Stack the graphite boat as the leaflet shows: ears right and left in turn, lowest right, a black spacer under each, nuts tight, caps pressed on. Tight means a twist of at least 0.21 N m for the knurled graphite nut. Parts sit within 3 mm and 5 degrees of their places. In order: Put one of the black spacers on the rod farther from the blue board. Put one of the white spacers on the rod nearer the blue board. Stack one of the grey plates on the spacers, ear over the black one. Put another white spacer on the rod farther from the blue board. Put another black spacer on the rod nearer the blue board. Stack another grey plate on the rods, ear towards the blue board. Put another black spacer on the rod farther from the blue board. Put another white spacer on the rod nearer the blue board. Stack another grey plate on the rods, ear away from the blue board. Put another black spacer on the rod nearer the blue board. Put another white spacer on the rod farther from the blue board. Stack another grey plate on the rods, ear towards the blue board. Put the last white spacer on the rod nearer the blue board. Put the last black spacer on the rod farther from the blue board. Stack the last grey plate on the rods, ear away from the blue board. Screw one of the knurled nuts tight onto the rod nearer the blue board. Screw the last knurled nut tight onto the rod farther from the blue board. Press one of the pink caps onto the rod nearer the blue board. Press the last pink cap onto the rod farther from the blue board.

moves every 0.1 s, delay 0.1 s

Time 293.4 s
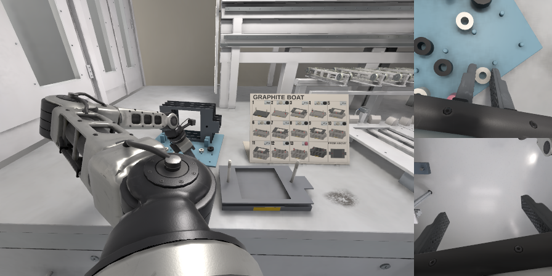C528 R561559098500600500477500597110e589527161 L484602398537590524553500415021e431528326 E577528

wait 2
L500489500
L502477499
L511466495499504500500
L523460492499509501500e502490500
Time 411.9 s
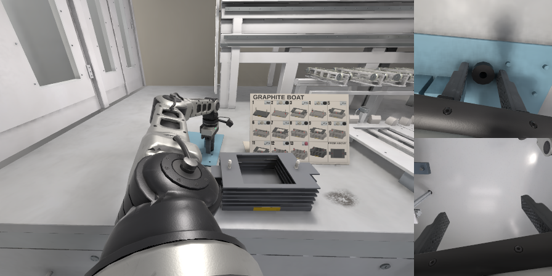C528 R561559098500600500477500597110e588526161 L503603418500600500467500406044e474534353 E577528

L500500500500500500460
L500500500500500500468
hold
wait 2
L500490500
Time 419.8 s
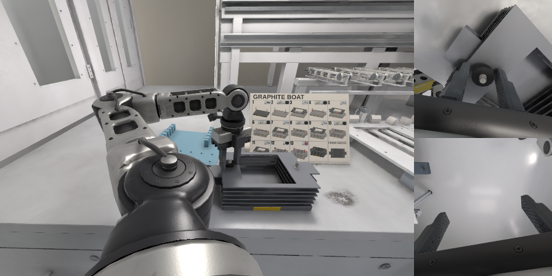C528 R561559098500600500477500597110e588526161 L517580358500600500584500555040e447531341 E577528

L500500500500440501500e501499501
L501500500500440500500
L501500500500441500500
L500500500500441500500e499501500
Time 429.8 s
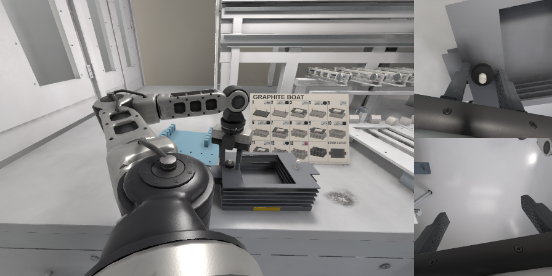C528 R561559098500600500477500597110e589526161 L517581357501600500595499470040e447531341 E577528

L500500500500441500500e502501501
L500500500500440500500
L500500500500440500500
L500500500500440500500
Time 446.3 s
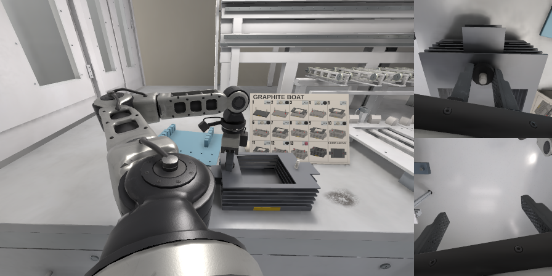C528 R561559098500600500477500597110e588526161 L517581357500600500530500595029e447530342 E577528

L500500500500527500500
L500500500500493500500
hold
hold
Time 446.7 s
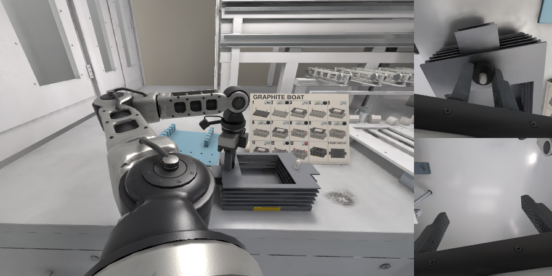C528 R561559098500600500477500597110e589526161 L518581357500600500536500593029e447530341 E577528

hold
hold
L500500500500499500515
hold
hold
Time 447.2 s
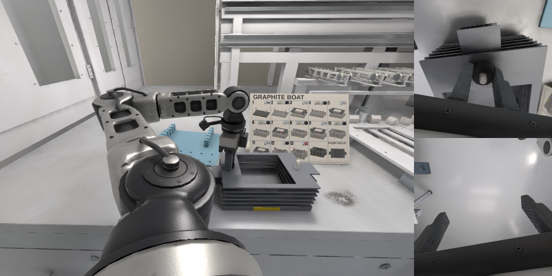C528 R561559098500600500477500597110e588526161 L517581357500600500535500594043e447530341 E577528

L500500500500499500500
hold
hold
L499490500
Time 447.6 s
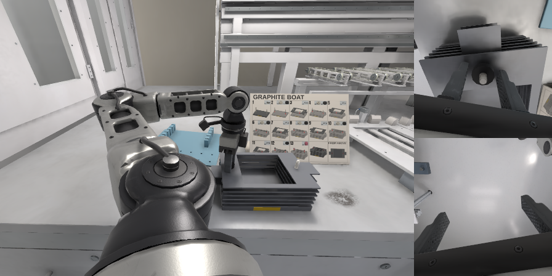C528 R561559098500600500477500597110e588526161 L517581357500600500534500594044e447530341 E577528

L497481502
L486479511501501502500e495503497
L473482520502502504500
L463491527503503505500
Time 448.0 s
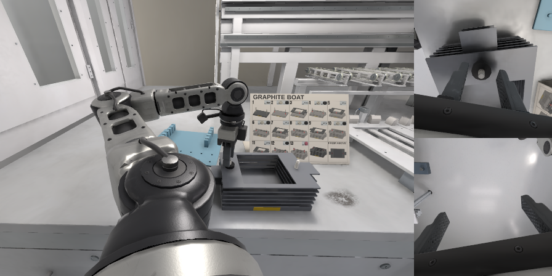C528 R561559098500600500477500597110e588526161 L515575359499600501534500594044e446530341 E577528

L457500530503503506500e481488484
L456505532503503506500e483486484
L456505533504503506500
L456505533504503506500
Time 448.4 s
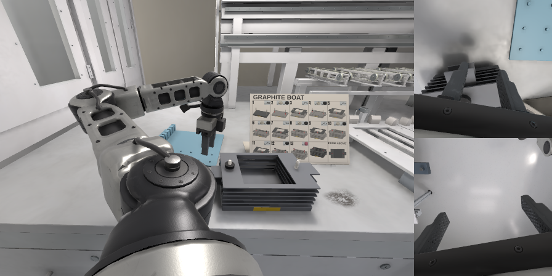C528 R561559098500600500477500597110e589526161 L497574372491600505539499592044e439527335 E577528

L456505533504503506500
L456506533504503506500
L456507533503503507500
L457508533503504507500
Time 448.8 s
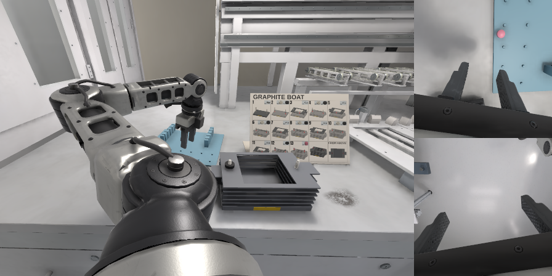C528 R561559098500600500477500597110e588526161 L478576386483598511543497590044e435524330 E577528

L458509533504504506500e500502501
L457510533504503506500e501503502
L458511533504503507500e503504504
L459511534504504507500
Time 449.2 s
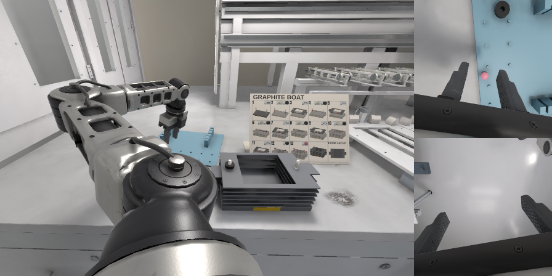C528 R561559098500600500477500597110e589526161 L459580400475595516548498588044e435524330 E577528

L460512534504504507500
L463518530503503506500
L470523525503502505500
L482524517503502503500
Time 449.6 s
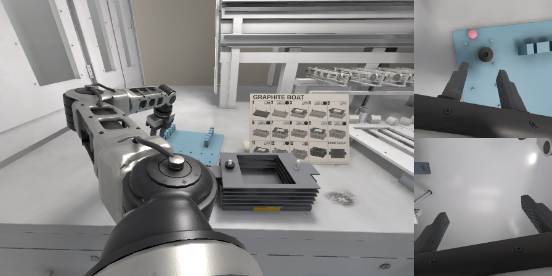C528 R561559098500600500477500597110e589526161 L441586414466592521552500585044e438526334 E577528

L493522508502501502500
L500514502
hold
hold
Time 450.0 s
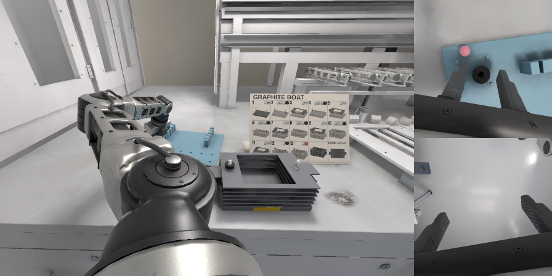C528 R561559098500600500477500597110e588526161 L436594418463590524554499584044e441529336 E577528

hold
L501507500
L501514500
L501518500
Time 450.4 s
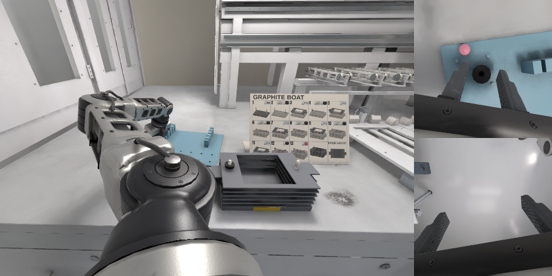C528 R561559098500600500477500597110e588526161 L436596418463590524554499584044e441530337 E577528

L501516500
L501510500
hold
hold
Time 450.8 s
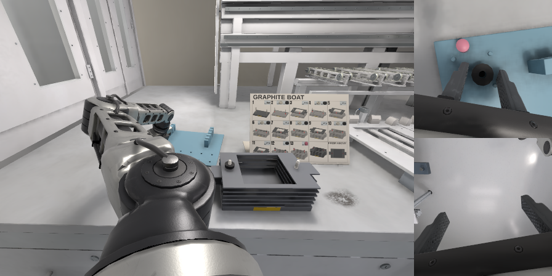C528 R561559098500600500477500597110e588526161 L437602418463590524554499584044e442532337 E577528

L499499500499500500460
L499500500499500500460
L500500500500500500460
L501500500500501500490
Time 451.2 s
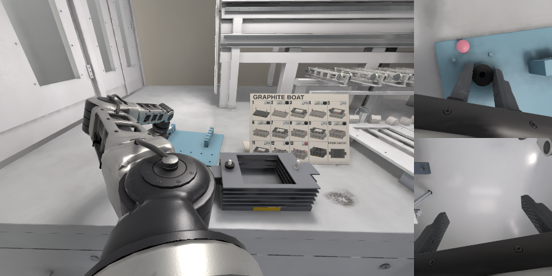C528 R561559098500600500477500597110e588526161 L436602418463590523553500585030e442532338 E577528

L500500500500500500490
L500500500500500500490
hold
hold
hold
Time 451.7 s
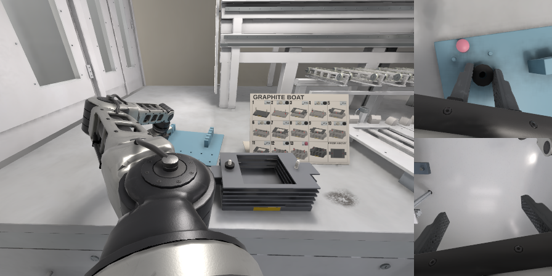C528 R561559098500600500477500597110e588526161 L437602418463590524554500584030e442532338 E577528

hold
L500489500
L502477499
L514470493500504499500
L528469486499508499500
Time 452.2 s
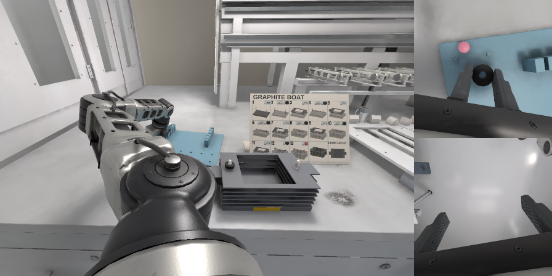C528 R561559098500600500477500597110e589526161 L439594417465590525556499583030e440528336 E577528

L539475480499511500500e488490487
L546483477499514499500
L549487476498514499500
L550488475498514499500
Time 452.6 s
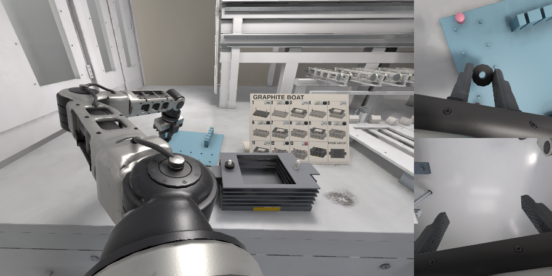C528 R561559098500600500477500597110e589526161 L455585409470591529569500573030e436525332 E577528

L551488475498514499500
L550488475498515498500
L551488474498515498500e505501505
L550488474498514499500e508502508
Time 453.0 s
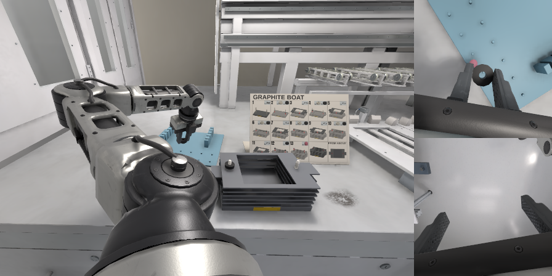C528 R561559098500600500477500597110e588526161 L476580398478592533583500556030e436523331 E577528

L550487475498514499500e511503511
L550487475498514499500e513503513
L550488475499514499500e516504515
L550488475499515499500e521504517
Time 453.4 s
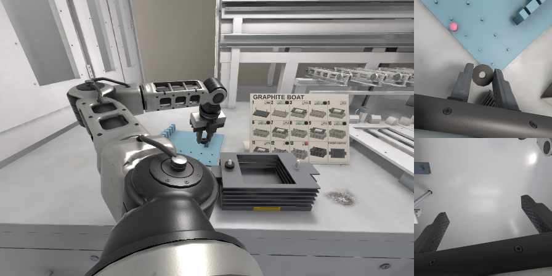C528 R561559098500600500477500597110e589526161 L498574387486593535593500538030e440524335 E577528

L550489475499515499500e523507518
L550490475499515499500
L550492475500515499500
L551495474500516499500
